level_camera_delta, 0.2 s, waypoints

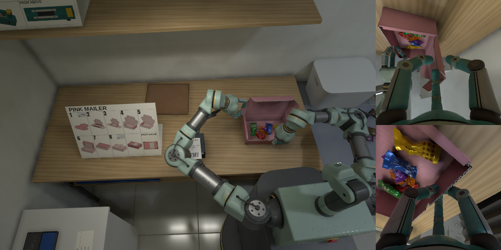R 406 1148 560, -11 99 4, 9 5 -99, 0, tips 0 -8 145, 4 5 145, -5 4 145. L 212 1013 683, 59 74 32, -67 23 70, 29, tips 0 25 146, 19 -10 146, -13 -16 144. Base. Camera 1192, -3 86 50, 100 4 0

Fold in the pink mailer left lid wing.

R500511499499500499539t500527480i468480468m532480468 L481510526482505481523t500509500i510493500m484498502 B500500500
